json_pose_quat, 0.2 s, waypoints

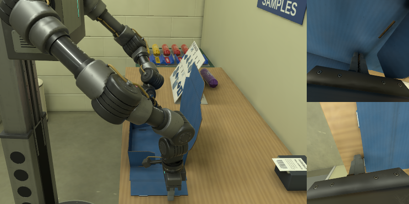R 507 -311 14, 1 0 -100, -12 99 0, 0. L 468 136 18, 37 14 -92, -30 95 2, 3. Base. Camera 456 -1122 757, -2 90 -43, 100 3 3
{"right": {"position": [0.507, -0.311, 0.014], "rotation": [0.005, -0.062, 0.998, -0.002], "gripper": 0.000}, "left": {"position": [0.468, 0.136, 0.018], "rotation": [0.195, -0.146, 0.969, 0.041], "gripper": 0.003}, "base": [0.000, 0.000, 0.000]}

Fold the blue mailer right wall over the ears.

{"right": {"position": [0.506, -0.299, 0.010], "rotation": [0.023, -0.063, 0.998, 0.000], "gripper": 0.001}, "left": {"position": [0.469, 0.137, 0.008], "rotation": [0.199, -0.150, 0.968, 0.034], "gripper": 0.004}, "base": [0.000, 0.000, 0.001]}
